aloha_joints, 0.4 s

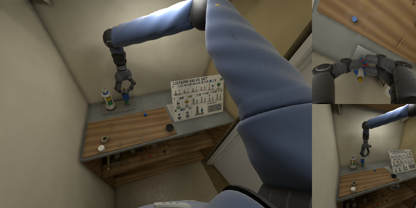R joints 109 9 -115 84 -70 21 45, 832 58 1011, -1 0 -100, -48 88 0, 5, tips 0 -16 159, 15 10 160, -15 14 161. Torso joints 722. Camera 138 -19 1541, 70 -14 -70, -19 -98 0
[1.894, 0.163, -2.010, 1.466, -1.224, 0.361, 0.794, 0.03, 0.000, -0.016, 0.159, 0.015, 0.010, 0.160, -0.015, 0.014, 0.161, 0.722]

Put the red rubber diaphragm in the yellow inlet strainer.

[1.872, 0.076, -2.016, 1.256, -1.264, 0.413, 0.799, 0.00, 0.000, -0.013, 0.157, 0.015, 0.010, 0.160, -0.015, 0.008, 0.158, 0.722]
